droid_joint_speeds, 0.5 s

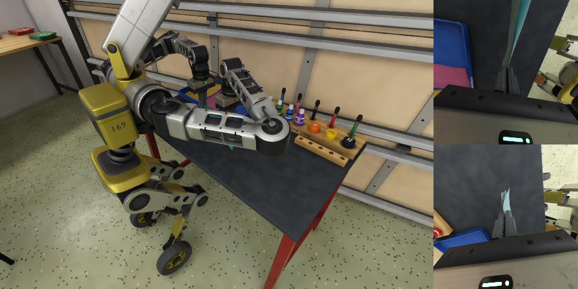R joints 91 65 -73 136 104 -102 -18, 296 -222 164, 0 0 -100, -100 -1 0, 2. L joints 99 7 -83 110 -79 94 14, 297 -44 164, 0 0 -100, -100 -1 0, 2. Torso joints 263. Base. Camera -169 -724 648, 46 59 -66, 77 -64 -3

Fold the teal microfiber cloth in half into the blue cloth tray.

[0.00, 0.00, 0.00, 0.00, 0.00, 0.00, 0.00, 0.96, 0.00, 0.00, 0.00, 0.00, 0.00, 0.00, 0.00, 0.96, 0.000, 0.000, 0.000, -0.104]
